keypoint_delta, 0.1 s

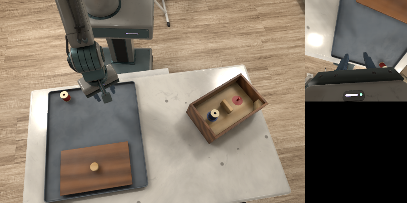R -155 669 304, 0 100 0, -85 1 -53, 46. Camera 772, 1 92 38, 100 -1 0

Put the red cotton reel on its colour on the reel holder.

R442502509500501500500500500
